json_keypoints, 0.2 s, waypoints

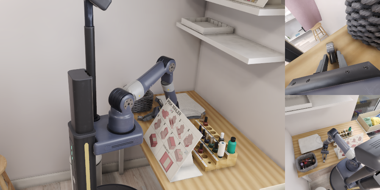R 345 241 19, -69 48 -54, 57 82 0, 31. Base. Camera -482 -1271 1034, 42 80 -44, 89 -45 4
{"arm": {"points": [428.0, 183.4, 83.4, 330.7, 220.7, 18.7, 359.7, 262.2, 18.9]}, "base": [0.0, 0.0, 0.000]}

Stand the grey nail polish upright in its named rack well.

{"arm": {"points": [428.1, 183.3, 83.4, 331.7, 221.7, 18.7, 359.0, 260.9, 18.9]}, "base": [0.1, 0.0, 0.000]}
